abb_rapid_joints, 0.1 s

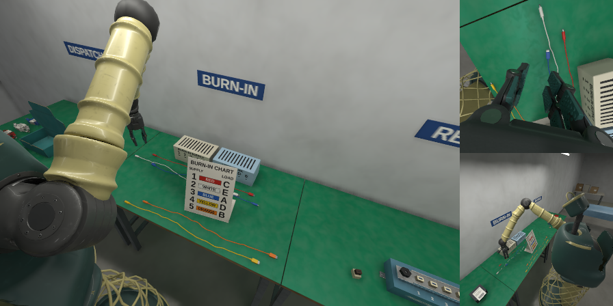R joints 123 2 29 98 -43 -37 14, 733 14 236, -1 0 -100, 61 -79 -1, 37. Torso joints 827. Base. Camera -126 -536 945, 76 4 -65, 10 -99 5
MoveAbsJ [123.2,1.6,28.7,97.9,-42.5,-37.4,14.2], vmax, fine, tool0;
g_MoveTo 37.3;
Set_torso [826.7];
Set_base [0.0,0.0,0.0];

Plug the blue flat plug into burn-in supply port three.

MoveAbsJ [118.5,2.7,28.1,95.2,-47.2,-36.4,8.1], vmax, fine, tool0;
g_MoveTo 32.2;
Set_base [0.1,0.0,0.0];
